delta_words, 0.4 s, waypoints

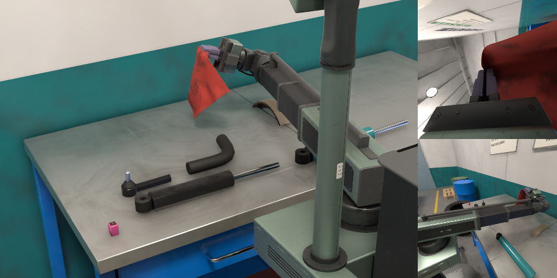R -32 648 1816, -89 -34 -29, -32 94 -11, 3. Base. Camera 1807, -1 46 89, 100 3 0

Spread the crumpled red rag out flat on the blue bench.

R right 0 tipaway 0 open 2 B500500500
